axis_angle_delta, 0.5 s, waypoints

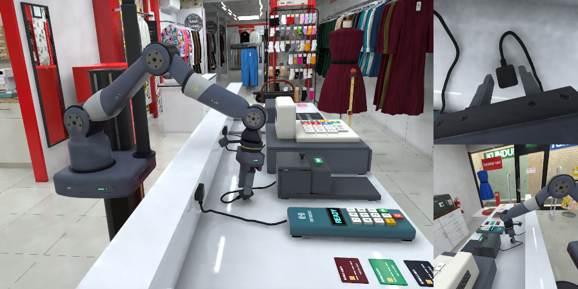R 170 556 49, 6 -15 -99, -93 -37 0, 47. Camera 1143 609 482, -95 -13 -29, -13 99 -4

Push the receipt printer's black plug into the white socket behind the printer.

position: 0.1 -0.3 -1.4; rotation: 0.77 0.63 -0.15 0.6
